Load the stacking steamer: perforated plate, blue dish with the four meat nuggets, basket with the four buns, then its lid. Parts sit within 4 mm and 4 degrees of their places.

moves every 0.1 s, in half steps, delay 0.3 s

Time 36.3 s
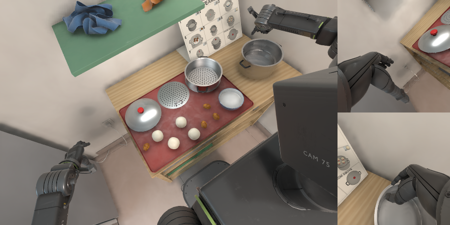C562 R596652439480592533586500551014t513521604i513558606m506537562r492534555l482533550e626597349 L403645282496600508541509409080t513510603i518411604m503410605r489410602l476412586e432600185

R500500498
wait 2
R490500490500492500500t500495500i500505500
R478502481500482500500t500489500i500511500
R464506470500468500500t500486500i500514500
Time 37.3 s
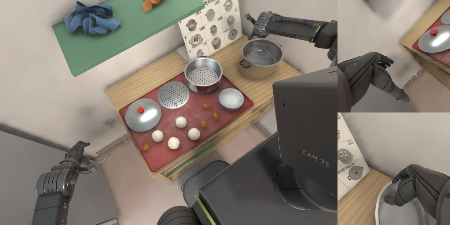C562 R591656435477592531579500561031t513510604i513569606m506537562r492534555l482533550e629598347 L403645282496600508541509409080t513510603i518411604m503410605r489410602l476412586e432600185

R425512441500434500500
R425512441500434502500
R424514443498434502500
R422512442498434502500
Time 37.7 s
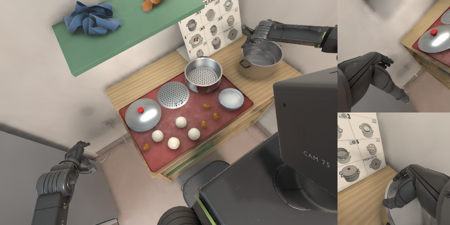C562 R579658426468592521553499585036t513506604i513572606m506537562r492534555l482533550e633598344 L403645282496600508541509409080t513510603i518411604m503410605r489410602l476412586e432600185

R422512442500432500500e497494505
R422512442500432500500e492496507
R422512444500434502500e487498512
R422512444500434502500
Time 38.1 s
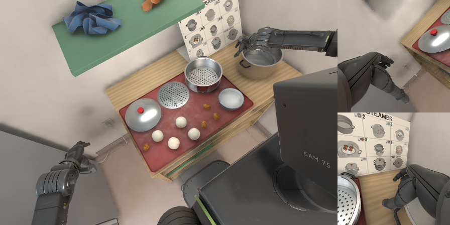C562 R565660415463593506516500599036t513506604i513572606m506537562r492534555l482533550e634598343 L403645282496600508541509409080t513510603i518411604m503410605r489410602l476412586e432600185

R422512444500434502500
R421512442500434500500
R421512442500434500500
R420512444500434500500
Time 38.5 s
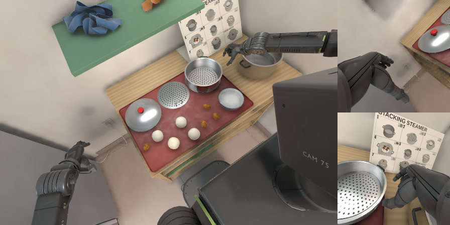C562 R552663405463593491475499597036t513506604i513572606m506537562r492534555l482533550e632598345 L403645282496600508541509409080t513510603i518411604m503410605r489410602l476412586e432600185

R420512444500434502500
R418512443500434502500
R419512441500434502500
R419512439498434500500e432520532
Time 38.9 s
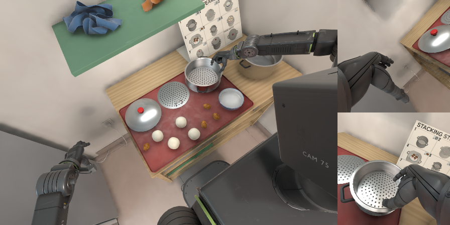C562 R538665394470593478439500579036t513506604i513572606m506537562r492534555l482533550e625600350 L403645282496600508541509409080t513510603i518411604m503410605r489410602l476412586e432600185

R419512441500434500500
R419512441500434500500
R421512442500434500500
R421512440500434500500
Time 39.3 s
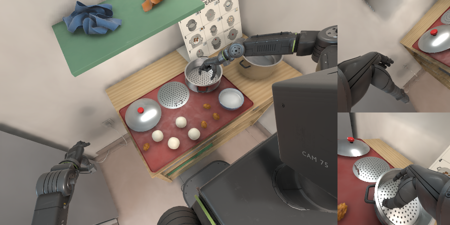C562 R524668384482593467413500549036t513506604i513572606m506537562r492534555l482533550e613603356 L403645282496600508541509409080t513510603i518411604m503410605r489410602l476412586e432600185

R421512440500436500500
R421512440500436500500e389526511
R422512442502438502500e387522504
R428512445502442502500e388518498
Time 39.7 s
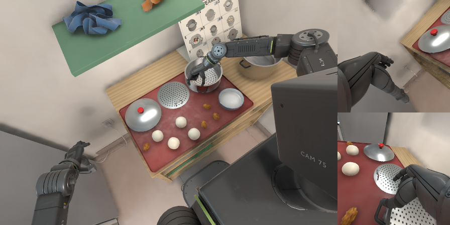C562 R510670373497593463401501510036t513506604i513572606m506537562r492534555l482533550e597610359 L403645282496600508541509409080t513510603i518411604m503410605r489410602l476412586e432600184

R437514452500450500500
R455524464500462500500
R471530475500474500500
R486526487
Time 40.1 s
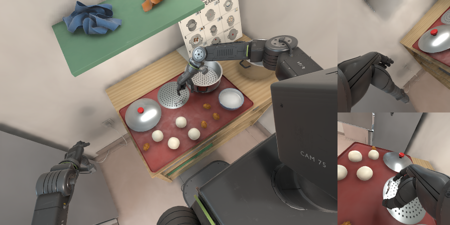C562 R496673363510593464404500473036t513506604i513572606m506537562r492534555l482533550e577613359 L403646282496600508541509409080t513510603i518411604m503410605r489410602l476412586e432600184

hold
hold
hold
hold
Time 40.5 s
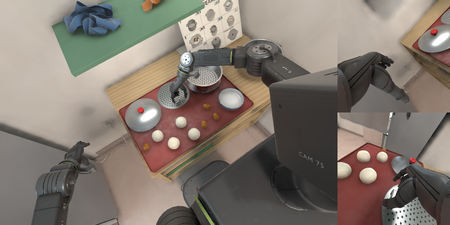C562 R491677359516593465409500459036t513506604i513572606m506537562r492534555l482533550e569616357 L403646282497600508541509409080t513510603i518411604m503410605r489410602l476412586e432600184

R502516500
R502536500
R502554498
R504560499
R504556499502500500500
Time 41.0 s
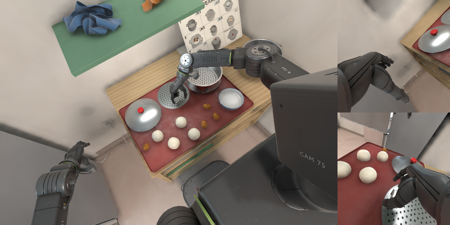C562 R491679359516593466409500459036t513506604i513572606m506537562r492534555l482533550e568618356 L403645282497600508541509409080t513510603i518411604m503410605r489410602l476412586e432600184

R502546498
R502528498
hold
hold
